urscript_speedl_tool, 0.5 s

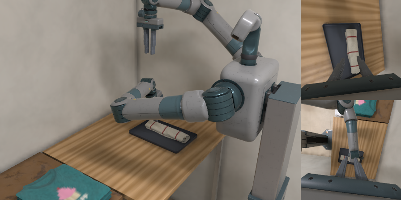R -2 402 1468, -1 100 0, -80 0 60, 26. L 50 832 1585, 25 91 32, 58 -41 71, 49. Base. Camera 985, 0 42 91, 100 0 0

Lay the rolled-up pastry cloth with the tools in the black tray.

speedl(in_tool([0.000, 0.000, 0.000, 0.00, 0.00, 0.00]), a=5) # right
rq_move(204) # right
speedl(in_tool([0.000, 0.001, -0.013, 0.00, 0.00, 0.00]), a=5) # left
rq_move(158) # left
set_base([0.000, 0.000, 0.000])
